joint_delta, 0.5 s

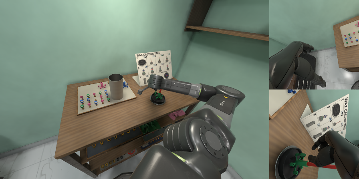R joints 116 107 -115 129 28 -88 44, 310 -586 111, -21 -54 -81, 87 -49 10, 8, tips 15 30 124, 15 63 125, 6 43 74, -10 40 66, -21 39 60. L joints 139 20 -67 88 97 -116 71, 367 50 510, 0 1 -100, -100 0 0, 96, tips 15 12 123, 21 -106 124, 4 -106 125, -13 -107 122, -28 -104 102. Torso joints 251. Head -49 37. Camera 95 -68 531, 48 -60 -64, -75 -66 6

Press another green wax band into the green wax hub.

R524265554439624362576502t500498500i500502500m500500500r500500500l500500500
